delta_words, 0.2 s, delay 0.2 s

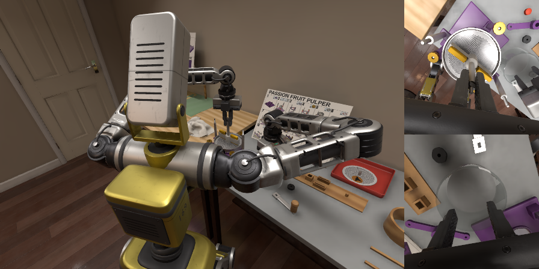R 235 592 670, 0 100 0, -89 0 -46, 48. L 70 438 765, 0 100 0, 94 0 -34, 11. Base. Camera 704, -5 54 84, 100 10 0

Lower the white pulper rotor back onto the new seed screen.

R right 0 L down 6 cw 1 open 37 B500500500
